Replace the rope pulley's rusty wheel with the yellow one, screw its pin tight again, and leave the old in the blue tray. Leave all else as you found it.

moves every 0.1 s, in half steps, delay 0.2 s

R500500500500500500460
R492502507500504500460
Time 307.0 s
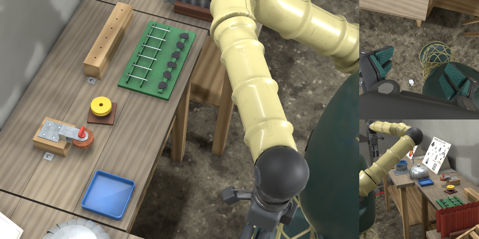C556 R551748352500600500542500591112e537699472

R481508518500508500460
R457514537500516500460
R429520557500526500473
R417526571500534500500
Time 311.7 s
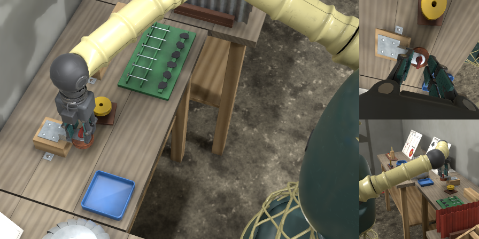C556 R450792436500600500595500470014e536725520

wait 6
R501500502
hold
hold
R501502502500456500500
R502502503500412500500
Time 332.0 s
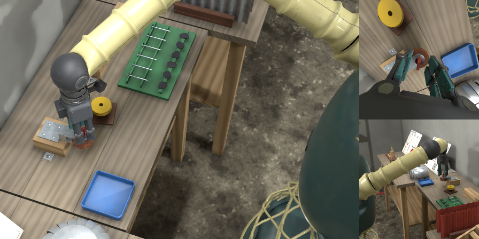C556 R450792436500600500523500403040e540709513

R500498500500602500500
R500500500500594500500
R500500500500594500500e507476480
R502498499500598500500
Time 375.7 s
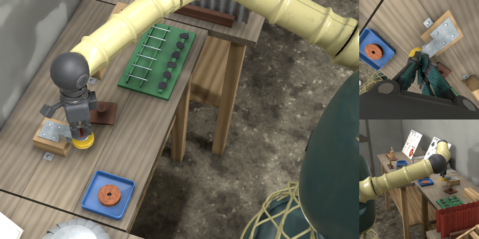C556 R450791436500600500507500600005e535730521

R500500500500602500500
R500500500500604500500
R500500500500604500500
R500500500500604500500
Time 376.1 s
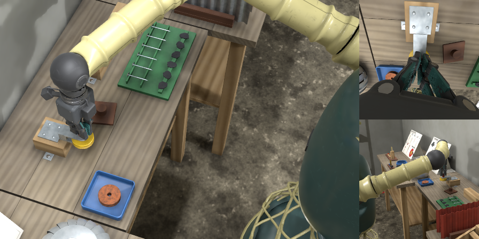C556 R450791436500600500576500566005e536725520

R501500502500602500500
R501500502500602500500
R503500501500604500500
R503502501500604500500
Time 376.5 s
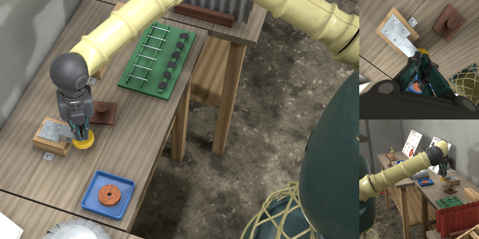C556 R450791436500600500600500493005e537719518

R501502502500604500500e510464485
R501502502500604500500
R501502502500604500500
R501500502500604500500
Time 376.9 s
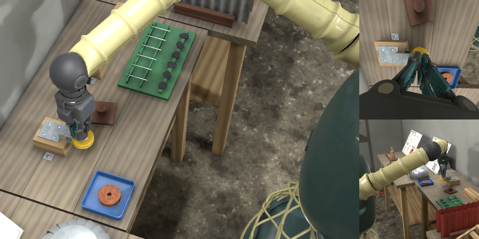C556 R450791436500600500564500424005e539712514

R501500502501604502500
R501500502501606502500
R503500501500600500500
R503500501501592502500e508474482
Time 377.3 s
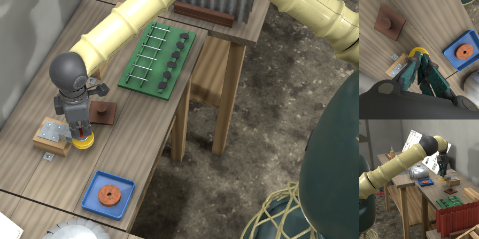C556 R450791436500600500499500400005e541705510

R503500501501596502500
R503500501500604500500
R503500501502608499500
R503500501502608499500
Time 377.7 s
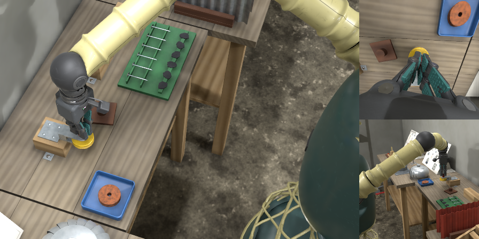C556 R450791436500600499431499427005e543699505

R501500502502608499500
R500502500502608499500e513460446
R500500500500608500500
R500500500500606500500
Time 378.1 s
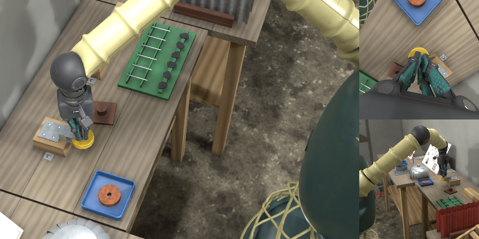C556 R450792436500600500401500512005e545690495

R500500500500570500500
R500500500500526500500
hold
hold
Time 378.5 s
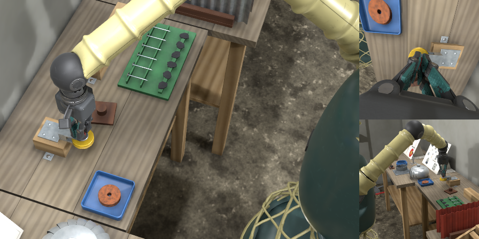C556 R450792436500600500415500552005e547686488

R500500500500500500534
hold
hold
hold
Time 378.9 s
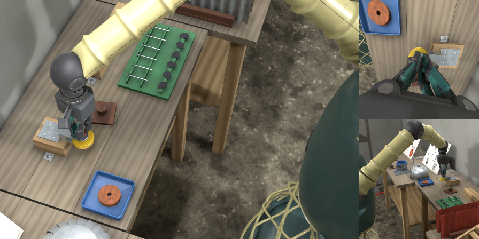C556 R450792437500600500415500552035e547686488

hold
hold
R500500500500482500500
R500500500500440500500e488532546
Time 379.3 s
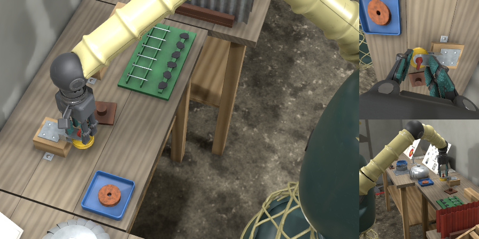C556 R450792436500600500414500551040e547686488

R500502500500406500500e481548567
R499502503500394500500
R500498500500392500500
R501500497500392500500
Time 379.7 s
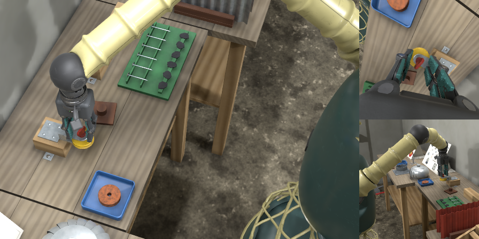C556 R449792437500600500400500493040e544694499

R500502500500396500500
R500502500500402500500
R499498498500406500500e496520516
R500498500500404500500
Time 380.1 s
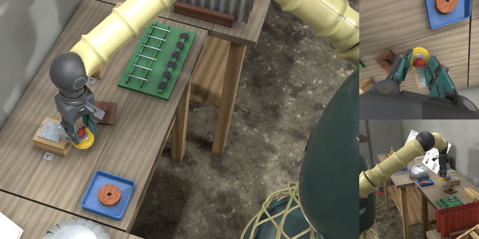C556 R450792436500600500443500418040e541702507

R500498500500398500500
R501502502500394500500
R500502500500392500500
R502500499500394500500
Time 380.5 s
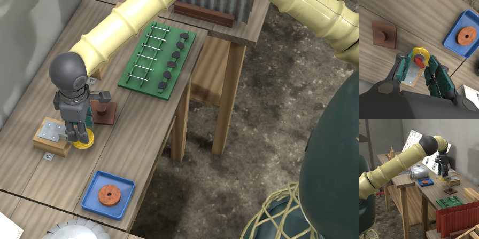C556 R449792437500600500518500402040e540709512

R500500500500396500500
R501500502500398500500
R502500499500398500500
R501500497500398500500
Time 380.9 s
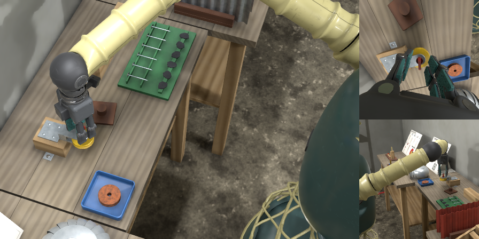C556 R450791437500600500583500445040e538717517

R500502500500396500500e493524508
R500502500500396500500
R502500499500398500500
R502500499500398500500
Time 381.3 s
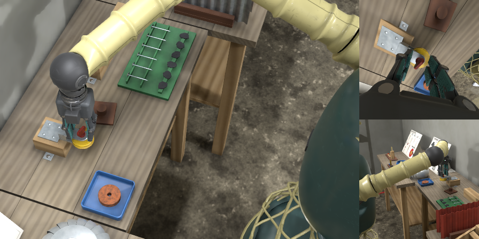C556 R450792436500600500599500511040e537722519

R499500498500396500500
R499500498502398499500
R500498500501398502500
R502500499500398500500
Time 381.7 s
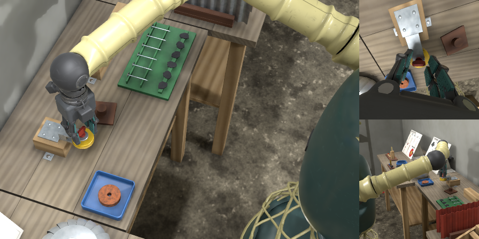C556 R450792436500600500562500578040e535728520

R500500500500398500500
R499502498500398500500
R500500500500396500500
R500500500500408500460e496528505
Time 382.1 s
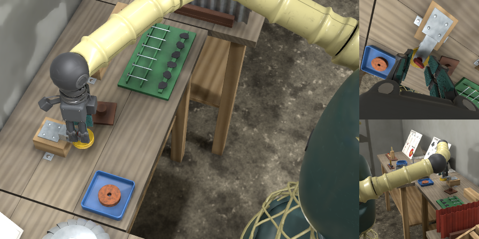C556 R450792436500600500488500599040e535733522

R502500499501444502500
Re497516502
hold
R499498498
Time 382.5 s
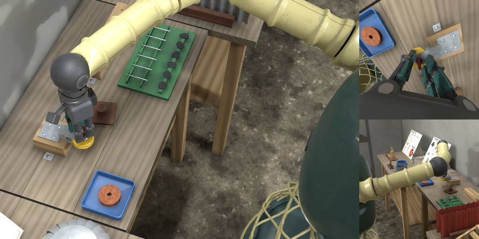C556 R450792437499600500446500584006e534737523

hold
R499498498500510500500e502484496
R499500498500548500500e507456492
R500500500500586500500
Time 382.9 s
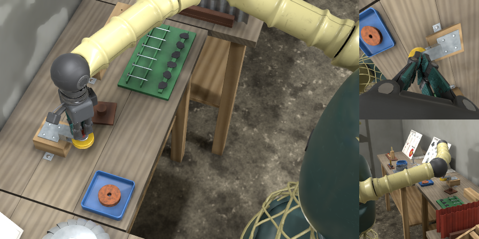C556 R450792437500600500449500586005e534737523

R500500500500602500500e507462492
R500500500500604500500
R500500500500604500500
R500500500500604500500
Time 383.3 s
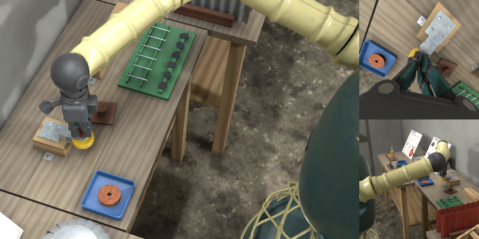C556 R450792436500600500528500596005e536728521

R500500500500602500500
R501498502500602500500
R501498502500602500500
R501498502500604500500
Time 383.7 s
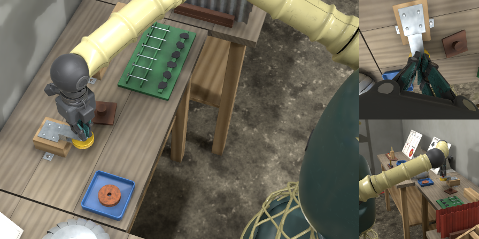C556 R450792436499600500588500548005e537723519

R501498502500604500500
R501498502500604500500
R501498502500602500500
R501498502500604500500
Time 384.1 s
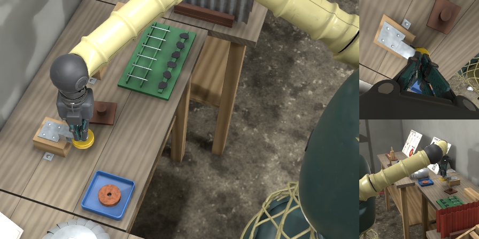C556 R450792436500600500596500471005e538717516

R501498502500602500500
R501498502500602500500
R503498501500604500500e513458479
R503498501500606500500
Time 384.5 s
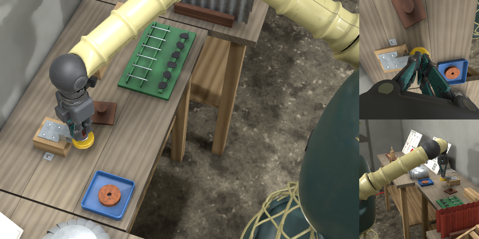C556 R449792436500600500555500417005e539710513

R503498501501604502500
R503498501501598502500e508472482
R503498501500594500500
R503498501500598500500
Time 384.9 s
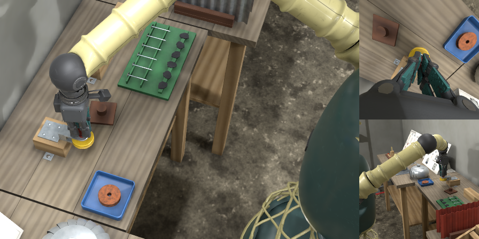C556 R449792436500600500480500402005e541703508

R502498499500604500500
R502498499502606499500
R502498499502608499500
R502498499500608500500
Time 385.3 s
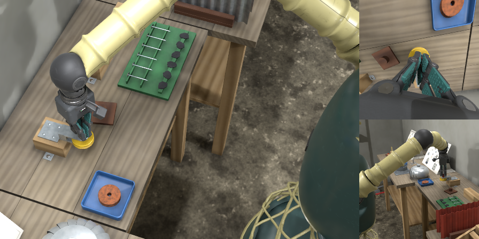C556 R449792437500600500411500454005e543696501

R502498499500608500500
R502498499500608500500e515460443
R502496499500604500500
R502496499500568500500
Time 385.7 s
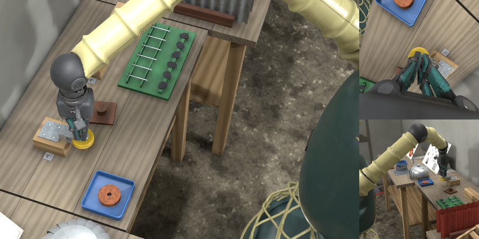C556 R450792437500600500403500524005e546687491

R500496500500524500500
hold
hold
hold
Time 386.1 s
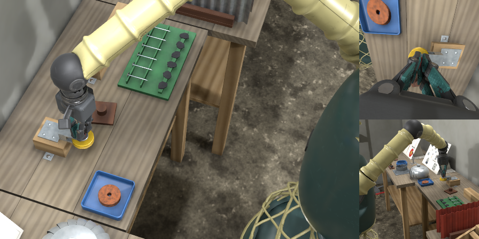C556 R450792437500600500415500552005e548685486

hold
R500494500
hold
hold
R500494500500500500534
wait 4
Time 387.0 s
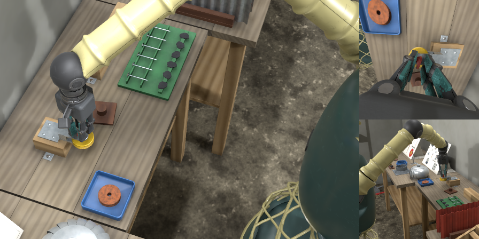C556 R450791437500600500415500552041e548684486

hold
R502500499500480500500e493516527
R502500499500436500500e486536559
R499502503500402500500
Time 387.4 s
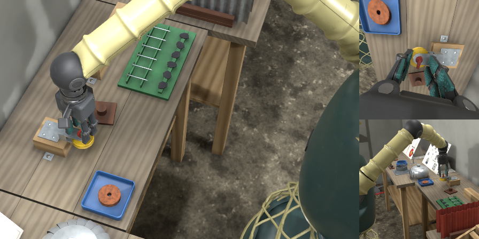C556 R450791436500600500412500547040e547686489

R498500501500392500500
R501498497500392500500
R501500497500394500500
R500502500500392500500
